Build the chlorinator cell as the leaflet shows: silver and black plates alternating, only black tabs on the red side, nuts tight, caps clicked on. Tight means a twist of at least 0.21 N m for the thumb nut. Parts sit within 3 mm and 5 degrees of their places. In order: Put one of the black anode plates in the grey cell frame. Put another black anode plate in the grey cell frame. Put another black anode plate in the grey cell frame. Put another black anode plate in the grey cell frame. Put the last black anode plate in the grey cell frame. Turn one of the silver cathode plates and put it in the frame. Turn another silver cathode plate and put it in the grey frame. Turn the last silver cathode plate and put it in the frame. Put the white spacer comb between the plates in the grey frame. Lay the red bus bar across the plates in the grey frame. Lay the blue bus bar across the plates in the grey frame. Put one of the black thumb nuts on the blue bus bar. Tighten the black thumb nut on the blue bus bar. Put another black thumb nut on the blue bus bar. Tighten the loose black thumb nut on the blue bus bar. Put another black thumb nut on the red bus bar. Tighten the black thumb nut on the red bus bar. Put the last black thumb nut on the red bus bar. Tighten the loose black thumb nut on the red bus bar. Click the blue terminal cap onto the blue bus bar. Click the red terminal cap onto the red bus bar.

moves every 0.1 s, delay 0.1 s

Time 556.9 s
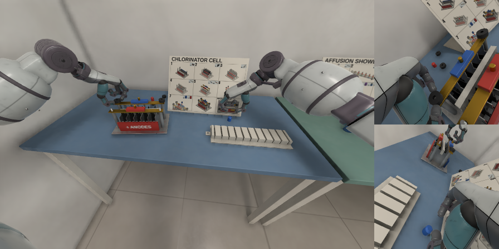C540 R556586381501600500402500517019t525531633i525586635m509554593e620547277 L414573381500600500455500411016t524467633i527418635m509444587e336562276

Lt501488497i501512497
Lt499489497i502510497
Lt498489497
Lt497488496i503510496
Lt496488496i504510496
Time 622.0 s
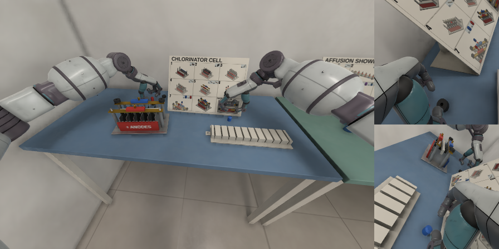C540 R556586380501600500402500517019t525531633i525586635m509554593e620547277 L445589420500600500427500432023t525472633i525411635m509446593e360551313

Le496483500
Le497483500
Le497484499
Le498483499
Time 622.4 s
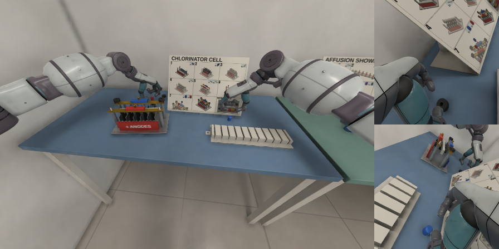C540 R556586380501600500402501517019t525531633i525586635m509554593e620547277 L445589420500600500427500432023t525472633i525411635m509446593e358543313

Le499485500
L500500500e499485500
Le499485500
Le499485500
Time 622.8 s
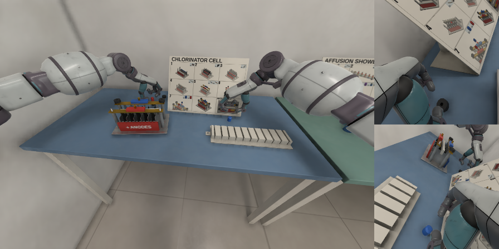C540 R556586381501600500402500517019t525531633i525586635m509554593e620547277 L445589420500600500427500432023t525472633i525411635m509446593e357537313

Le500485500
Le500485500
hold
hold
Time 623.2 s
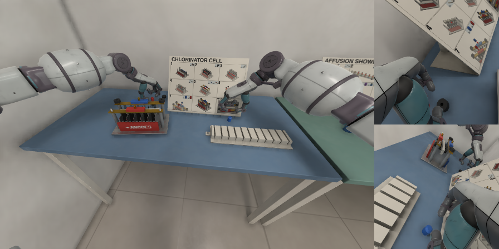C540 R556586381501600501402500517019t525531633i525586635m509554593e620547277 L445589420500600500427500432023t525472633i525411635m509446593e357531313

hold
hold
hold
L500506500
L499512501e501499501
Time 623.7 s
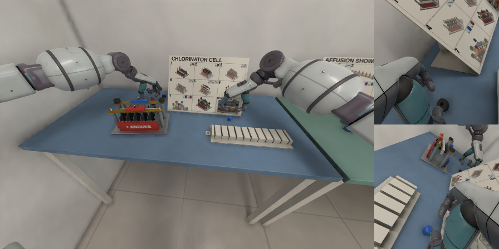C540 R556586380501600500402500517019t525531633i525586635m509554593e620547277 L445589420500600500427500432023t525472633i525411635m509446593e357530313

L499516502
L499514502
L500515500500499501500
L500513500
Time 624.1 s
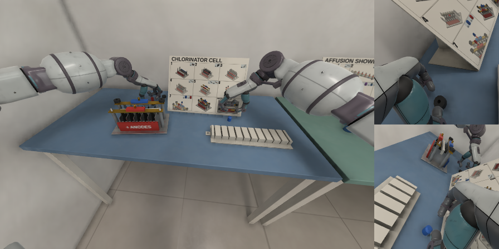C540 R556586380501600500402500517019t525531633i525586635m509554593e620547277 L444594421500600500427500432023t525472633i525411635m509446593e358531313

L501508500
hold
hold
hold
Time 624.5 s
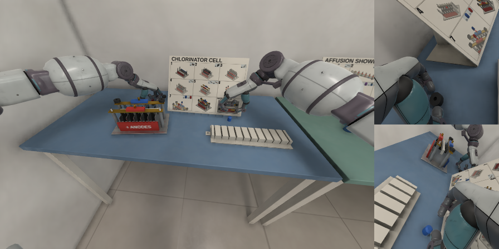C540 R556586380501600500402500517019t525531633i525586635m509554593e620547277 L444598421500600500427500431023t525472633i525411635m509446593e358532313

L499501501
L499502501
L499503501
L500503500
L500503499
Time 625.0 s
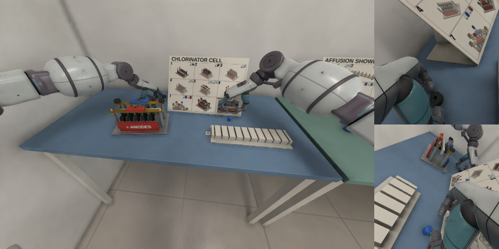C540 R556586380501600500402500517019t525531633i525586635m509554593e620547277 L444599421500600500427500431023t525472633i525411635m509446593e358532313

L500503499
L499503500
L499504501
L500504500
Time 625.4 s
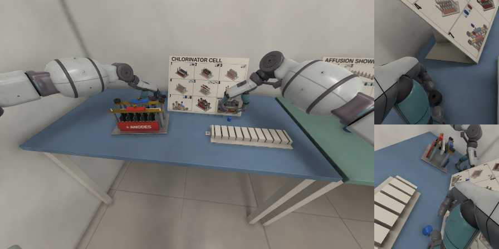C540 R556586380501600500402500517019t525531633i525586635m509554593e620547277 L444600421500600500427500431023t525472633i525411635m509446593e358532313

L500504500
L500500500i500500501
hold
hold
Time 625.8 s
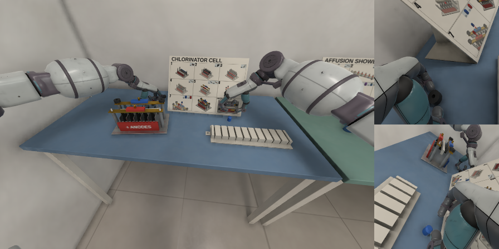C540 R556586381501600500402500517019t525531633i525586635m509554593e620547277 L444600421500600500427500431022t525471633i525412635m509446593e358533314

Li500500501
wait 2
Lt500499500i500502500
Lt500495500i501505500
hold
Li501505500
Li500505500
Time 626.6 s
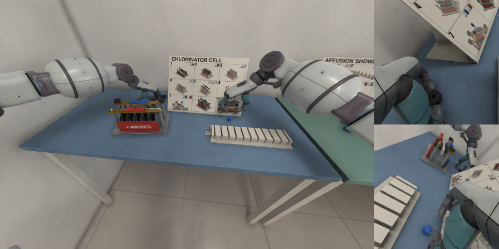C540 R556586380501600500402500517019t525531633i525586635m509554593e620547277 L444600421500600500427500431017t525468633i526416635m509446593e358533313

Li500505500
Lt499498500i500504500
Lt500501500i500501500
L500501499t500498499i500501499m500500497
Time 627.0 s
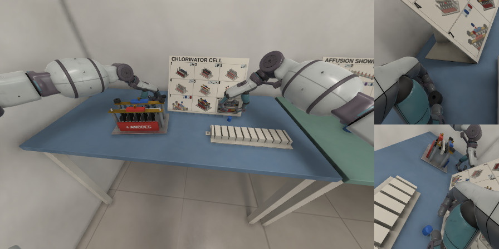C540 R556586380501600500402500517019t525531633i525586635m509554593e620547277 L444600421500600500427500431013t524467633i526420635m509446593e358533313

Lt501496498i501503498m500501496
L499501500
Lt501495499i501506499m500500496
L500501500t500496499m500500496
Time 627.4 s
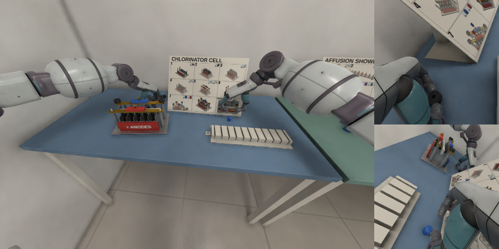C540 R556586380501600500402500517019t525531633i525586635m509554593e620547277 L444601421500600500427500431012t525465633i526420634m509446589e358533313

Lm500500496
L500502500m500500496
hold
Lt500495498m500500496
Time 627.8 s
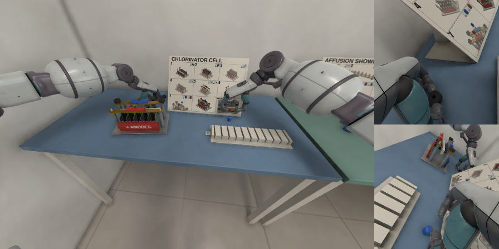C540 R556586381501600500402500517019t525531633i525586635m509554593e620547277 L444600421500600500427500431011t525465633i526421635m509446585e358533313

hold
L500501500m500499497
hold
L500502500
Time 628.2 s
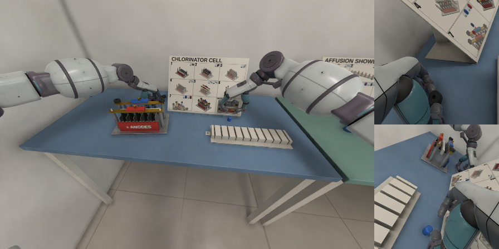C540 R556586381501600500402500517019t525531633i525586635m509554593e620547277 L444600421500600500427500431011t525465633i526421635m509446581e358533313

Lt500496499m500499499
hold
hold
L500497501
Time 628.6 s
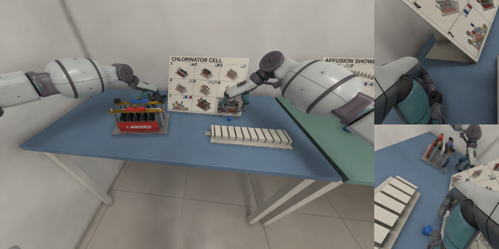C540 R556586381501600500402500517019t525531633i525586635m509554593e620547277 L444600421500600500427500431012t525465633i526421635m509444579e358533313

L500494501
L500491501
L500491500
L500490500
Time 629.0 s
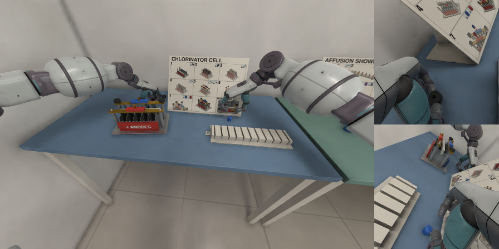C540 R556586380501600500402500517019t525531633i525586635m509554593e620547277 L444599421500600500427500431012t524465633i526421635m509444579e358532313

L500490500
L499487500
L498483499
L498475499
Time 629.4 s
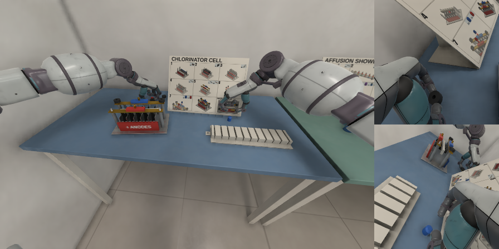C540 R556586380501600500402500517019t525531633i525586635m509554593e620547277 L444594421500600500427500431012t524465633i526421635m509444579e358531313

L498469498
L498466497e498489498
L497466496
L495468492499499499500
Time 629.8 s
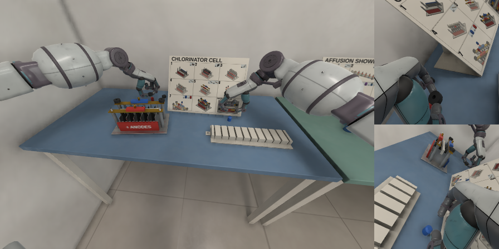C540 R556586380501600500402500517019t525531633i525586635m509554593e620547277 L443582420500600500427500431012t524465633i526421635m509444579e357528312

L492471487499498499500
L488476482500497500500
L486478479500496500500
L485482476499495500500
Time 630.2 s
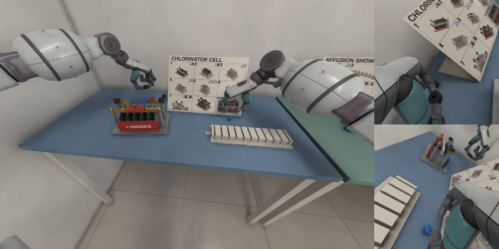C540 R556586380500600500402500517019t525531633i525586635m509554593e620547277 L440570415500600500429501429012t524465633i526421635m509444579e353526307

L484482476499494500500
L484484475499495500500
L485485474500495500500
L485490472500495500500
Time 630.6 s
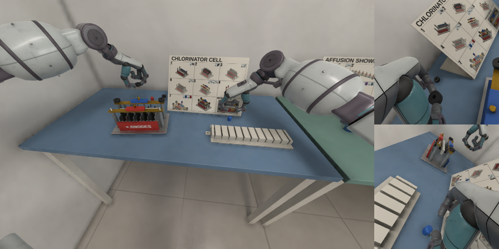C540 R556586380500600500402500517019t525531633i525586635m509554593e620547277 L433562405501600500435500424012t524465633i526421635m509444579e345526299

L484494471499495500500
L485499469499495500500
L486501469499495500500
L487501469499495500500
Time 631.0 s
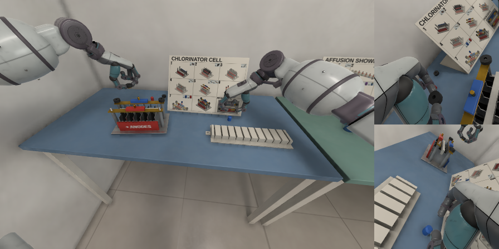C540 R556586380500600500402500517019t525531633i525586635m509554593e620547277 L427560393501600500441501420012t524465633i526421635m509444579e338529288

L487501469499495500500
L487501468499495500500
L487500468500495500500
L486501468500495500500
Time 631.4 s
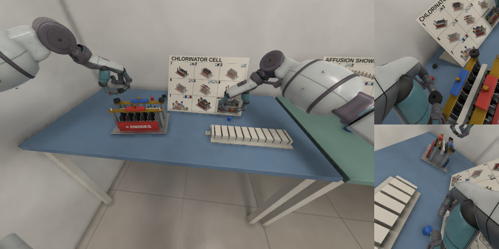C540 R556586380500600500402500517019t525531633i525586635m509554593e620547277 L421560380501600500447500415012t524465633i526421635m509444579e332531276

L486503469499495500500e489510470
L488509472499495500500
L491516478499496500500
L495519488
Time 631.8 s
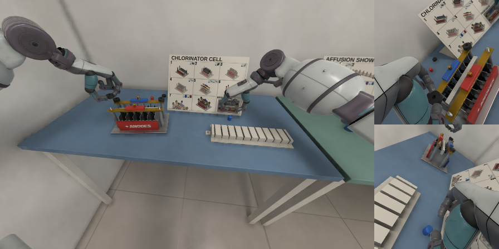C540 R556585380501600500402500517019t525531633i525586635m509554593e621547277 L416561367501600501453501412012t524465633i526421635m509444579e327534263

L498518496e499504494
Re499496499 L500510501
Le500502501
Re498495499 L500499501
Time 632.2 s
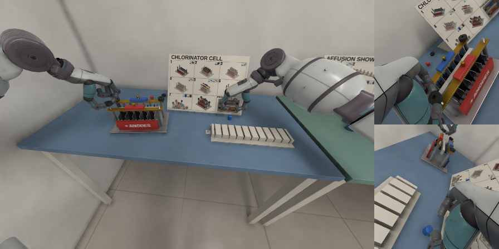C540 R556585380501600500402501517019t525531633i525586635m509554593e621547276 L414567364501600500455500411012t524465633i526421635m509444579e326534258

Le501506502
Re499496499
Le501506501
Re499495499
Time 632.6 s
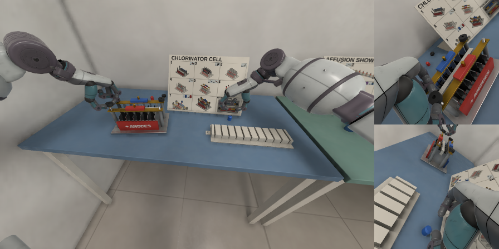C540 R556586380501600500402501517019t525531633i525586635m509554593e620547277 L414568364501600499455500411012t524465633i526421635m509444579e326535259

Le501506501
Re499495499
Le501506501
Re499495499
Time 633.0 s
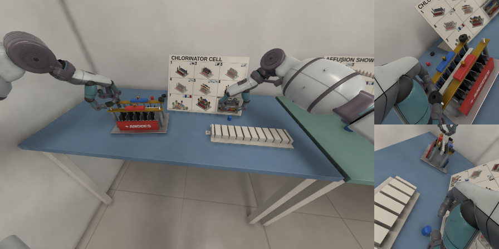C540 R556586380501600500402501517019t525531633i525586635m509554593e620547277 L414568364501600500455500411012t524465633i526421635m509444579e326535259

Le501506501
Re499495499
Le501506501
Re499495499
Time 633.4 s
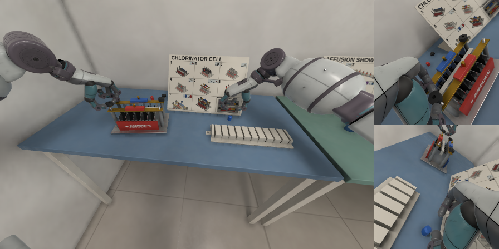C540 R556586380501600500402501517019t525531633i525586635m509554593e620547277 L414568364501600500455500411012t524465633i526421635m509444579e326535258

Le501506501
Re499495499
Le501506502
Re499495499
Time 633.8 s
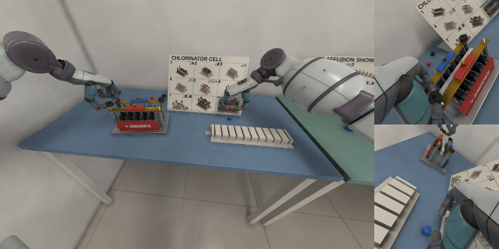C540 R556586380501600500402501517019t525531633i525586635m509554593e620547277 L414568364501600500455500411012t524465633i526421635m509444579e326535258

Le501506501
Re499496499
Le501506501
Re499495499
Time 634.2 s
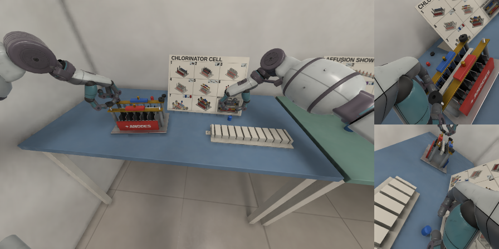C540 R556586380501600500402501517019t525531633i525586635m509554593e620547277 L414568364501600500455500411012t524465633i526421635m509444579e326535258

Le501506501
Re499495499
Le501506501
Re499495499 Lt502496498i501505497
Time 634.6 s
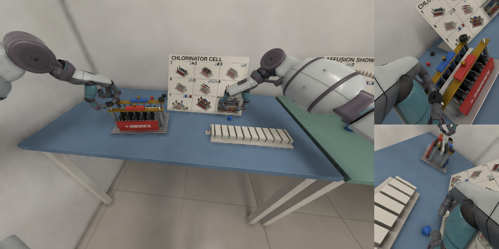C540 R556586380501600500402501517019t525531633i525586635m509554593e620547277 L414568364501600500455500411012t524465633i526421635m509444579e326535259

Le501506501
Re499495499
Le501506501
hold
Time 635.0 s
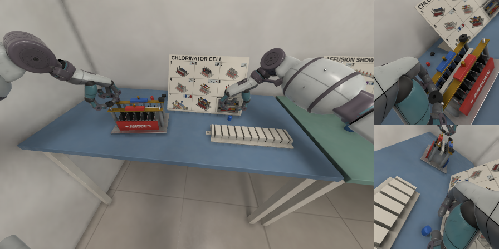C540 R556586380501600500402501517019t525531633i525586635m509554593e620547277 L414568364501600500455500411012t526465633i526421635m509444579e326535258

hold
L500499499t500495499i501506498
L499502496
L499502497
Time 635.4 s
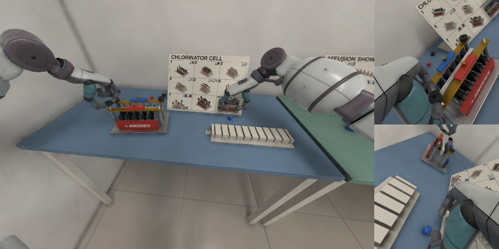C540 R556584380501600501402500517019t525531633i525586635m509554593e621546276 L414567364501600500455500411012t526465633i526421635m509444579e326535258

L499502499t500494498
hold
hold
L500500500
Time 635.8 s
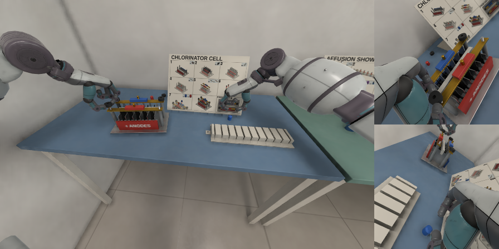C540 R556584380501600500402500517019t525531633i525586635m509554593e620546277 L414567363501600500455500411012t526465633i527422635m509444579e326535257

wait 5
L500500501
L500501501
hold
L500502500
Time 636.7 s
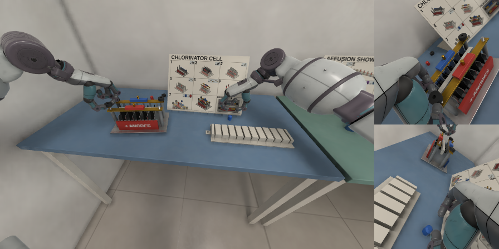C540 R556584380501600500402500517019t525531633i525586635m509554593e620546277 L414568363501600500455500411012t525465633i527422635m509444579e326535257

L500502500
L500502500
L500502500
L500502500
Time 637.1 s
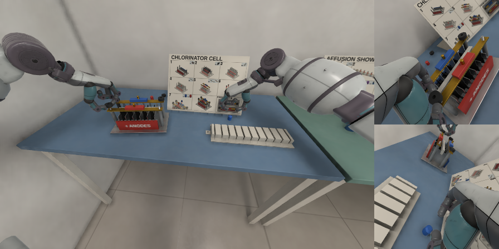C540 R556584380501600500402500517019t525531633i525586635m509554593e620546277 L414568363501600500455500411012t525465633i527422635m509444579e326535257

L500502500
L500502500
L500502500
L500502500
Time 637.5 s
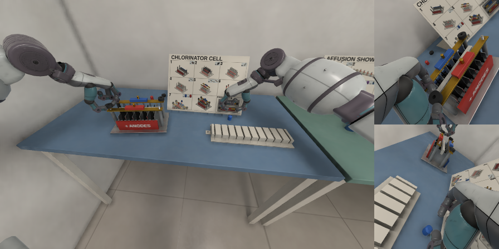C540 R556584380501600500402500517019t525531633i525586635m509554593e620546277 L414569363501600500455500411012t525465633i527422635m509444579e326535257

L499502501
hold
L500500500
hold
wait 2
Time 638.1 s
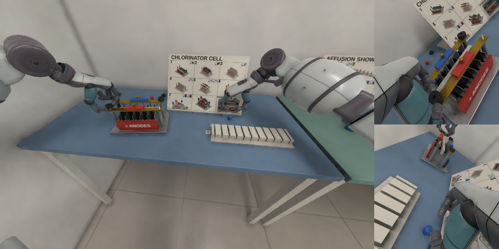C540 R556584380501600500402500517019t525531633i525586635m509554593e620546277 L414569363501600500455500411012t526465633i527422635m509444579e326535257

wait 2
Lt501495499i501505499
L499500501t500499499i500499499m500500502
Lt500503500i500495500m500500503
Lm500500504
Lm500500503
Lm500500503
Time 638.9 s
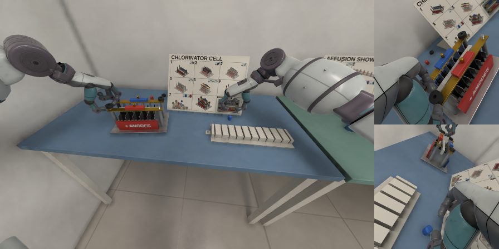C540 R556584380501600500402500517019t525531633i525586635m509554593e621546277 L414569364501600500455500411017t526468633i527417635m509444582e326535257

hold
Lt500499500i500502500m500500502
Lt500496499i500505499
Lt500493499i500508499m500500501
Lt501492498i501508498m500500501
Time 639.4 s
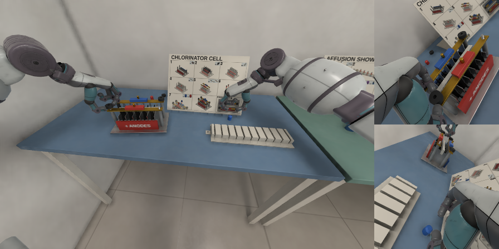C540 R556584380501600500402500517019t525531633i525586635m509554593e620546277 L414569364501600500455500411016t526467633i527419635m509444585e326535257

Lt499493499
Lt498494498i503506498m500500501
Lt496494498i504506498
Lt495493498i505507498
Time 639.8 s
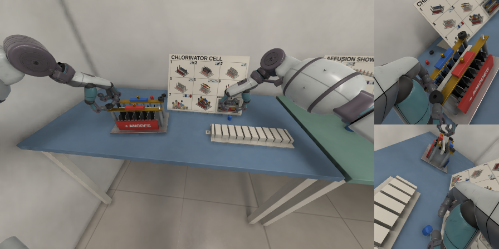C540 R556584380501600500402500517019t525531633i525586635m509554593e620546277 L414569363501600500455500411012t525465634i527421635m509444586e326535257

Lt495492498i505507498
Lt495491498i505508498m500500501
L500501500t495491499i503509498
Lt496491499i502509498
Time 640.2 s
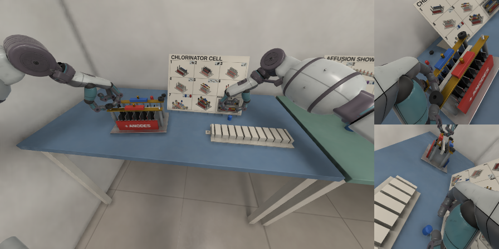C540 R556584380501600500402500517019t525531633i525586635m509554593e620546277 L414569364501600500455500411009t518463633i535423635m509444587e326535257

Lt498492498
L499501500t496500499i502501499
Lt496503500i503498500
Lt497504500i502497499
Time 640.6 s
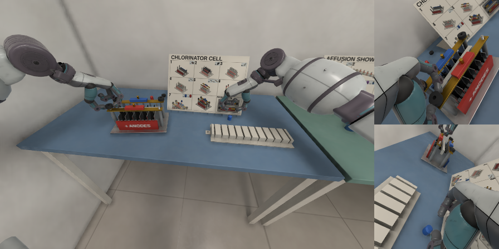C540 R556584380501600500402500517019t525531633i525586635m509554593e620546277 L414569364501600500455500411005t511460633i541426635m509444587e326535257

Lt503504500i497495499
Lt511505500i491494500
Lt515504500i486495500
Lt513503500i488498500
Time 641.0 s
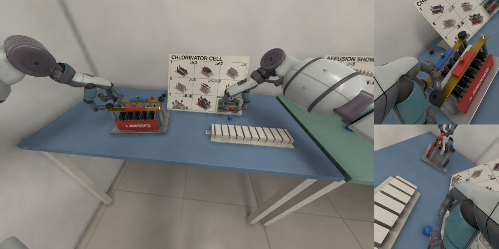C540 R556584380501600500402500517019t525531633i525586635m509554593e620546277 L414570363501600500455500411012t513465633i538420634m509444587e326535257

Lt507499499i493502499
Lt503496499i498506499
Lt501493499i500508499
Lt499494499i501507499
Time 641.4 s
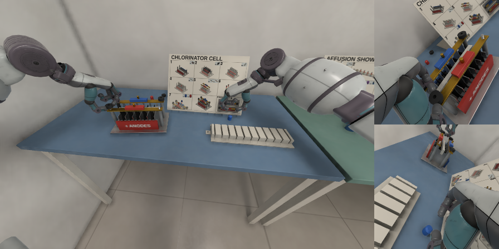C540 R556584380501600500402500517019t525531633i525586635m509554593e621546277 L414570363501600500455500411014t525466633i527420634m509444587e326535257

Lt498494499i502506498
Lt497494499i503506498
Lt496494498i504506498
Lt495493498i505507498
